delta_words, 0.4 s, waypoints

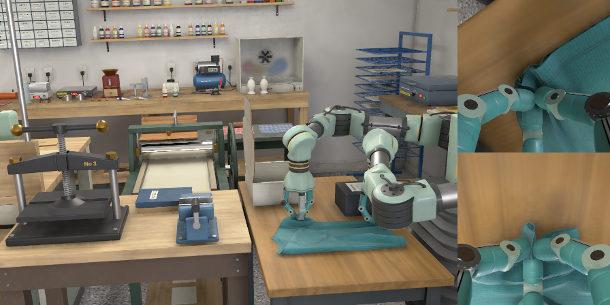R 195 603 1404, 1 100 0, 90 -1 -43, 2, tips 0 -11 144, 8 3 142, -7 3 142. L 416 607 1357, 0 100 0, 7 0 -100, 0, tips 0 9 143, 5 -4 141, -5 -4 142. Base. Camera 622, -1 27 96, 100 3 0

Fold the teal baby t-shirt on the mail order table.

R right 1 up 24 near 10 tipleft 1 open 13t500519487i476488481m524487480 L up 10 tipaway 1 open 17t500480487i479514482m522514480 B500501500
